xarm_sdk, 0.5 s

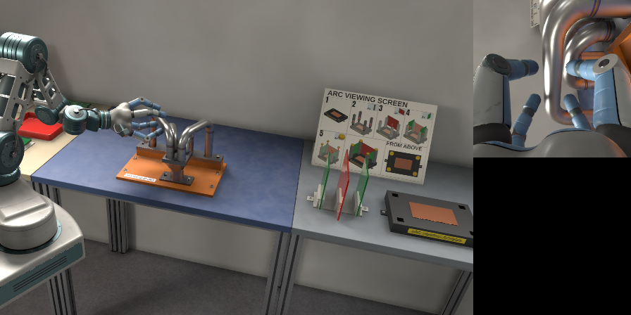R 581 83 1059, 89 -43 -12, 23 67 -71, 61, tips 0 -40 157, 40 0 157, 0 40 157, -40 0 157. Base. Camera -329 -876 1695, 71 49 -50, 61 -79 9
arm.set_servo_cartesian([580.8, 83.4, 1058.7, -99.7, 44.1, -122.6])
arm.set_gripper_position(323)
arm.move_thumb(0.0, -39.8, 157.2)
arm.move_index(40.0, 0.0, 157.3)
arm.move_middle(0.0, 40.2, 157.1)
arm.move_ring(-39.8, 0.0, 157.2)
base.move(0.0, 0.0, 0.0)

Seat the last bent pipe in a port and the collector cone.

arm.set_servo_cartesian([528.0, 109.1, 1081.7, -99.7, 44.0, -122.7])
arm.set_gripper_position(712)
arm.move_thumb(0.0, -80.3, 157.4)
arm.move_index(82.7, 0.0, 157.5)
arm.move_middle(0.0, 81.9, 157.2)
arm.move_ring(-82.1, 0.0, 157.4)
base.move(-0.2, 0.0, 0.0)
